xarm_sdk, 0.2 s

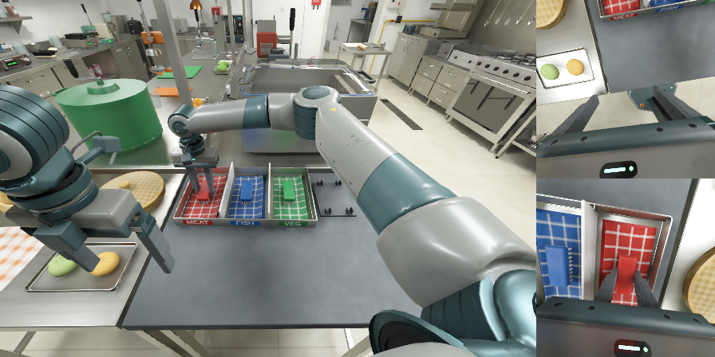R 691 -55 34, 0 0 -100, 44 90 0, 37. L 395 113 188, 1 0 -100, -44 -90 0, 128. Base. Camera 133 -35 542, 68 -32 -66, -42 -91 0
right.set_servo_cartesian([690.8, -54.5, 34.4, 180.0, 0.1, 153.8])
right.set_gripper_position(246)
left.set_servo_cartesian([395.1, 112.8, 187.6, 180.0, -0.5, -26.1])
left.set_gripper_position(850)
base.move(0.0, 0.0, 0.0)

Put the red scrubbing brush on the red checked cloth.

right.set_servo_cartesian([691.0, -53.7, 34.4, 180.0, 0.1, 153.8])
right.set_gripper_position(346)
left.set_servo_cartesian([395.0, 112.7, 187.6, 180.1, -0.5, -26.1])
base.move(-0.1, -0.1, 0.0)
